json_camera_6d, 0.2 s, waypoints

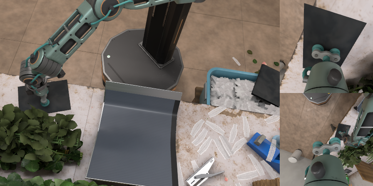R -302 -338 777, -10 44 89, 61 73 -29, 40. L -370 16 1028, -10 44 89, 22 88 -41, 0. Camera 966, 10 -44 -89
{"right": {"position": [-0.302, -0.338, 0.777], "rotation": [0.782, -0.517, 0.347, 0.614, 0.732, -0.295], "gripper": 0.040}, "left": {"position": [-0.370, 0.016, 1.028], "rotation": [0.970, -0.157, 0.186, 0.222, 0.882, -0.415], "gripper": 0.000}}

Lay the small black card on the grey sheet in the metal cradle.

{"right": {"position": [-0.301, -0.338, 0.777], "rotation": [0.783, -0.517, 0.347, 0.614, 0.732, -0.295], "gripper": 0.040}, "left": {"position": [-0.371, 0.017, 1.031], "rotation": [0.970, -0.156, 0.188, 0.223, 0.882, -0.416], "gripper": 0.000}}
